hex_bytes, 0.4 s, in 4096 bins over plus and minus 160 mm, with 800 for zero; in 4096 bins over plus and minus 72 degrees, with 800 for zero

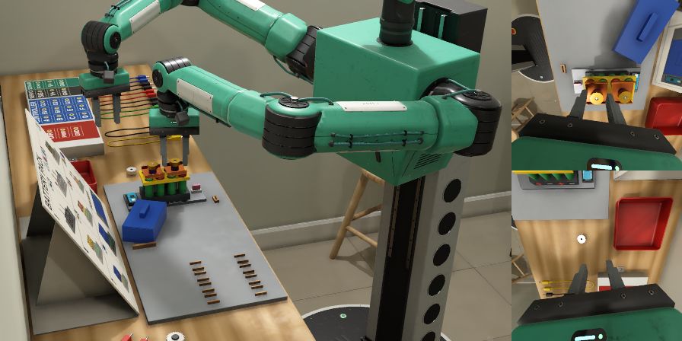R -339 775 1727, 1 100 0, -88 1 -47, 36. L -161 806 1582, 0 100 0, -99 0 -12, 36. Camera 1767, 1 46 89, 100 -3 0

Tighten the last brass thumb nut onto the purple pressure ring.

800800800800800800AB98017FB7FF7FA7FF50BAD0
